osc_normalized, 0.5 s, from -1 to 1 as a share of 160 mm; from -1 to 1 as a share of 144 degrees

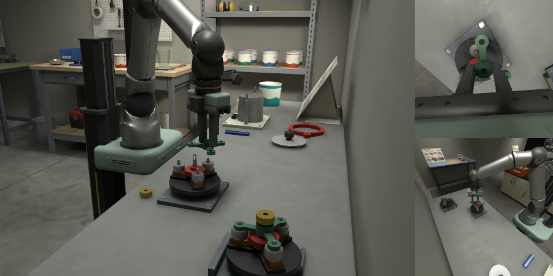R 424 -340 998, 1 0 -100, 86 -50 1, 29. Base. Camera 697 -1136 1271, -31 90 -30, 94 33 0

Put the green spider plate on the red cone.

[-0.154, -0.091, -0.053, -0.001, 0.003, 0.008, 0.99, 0.000, 0.000, 0.000]
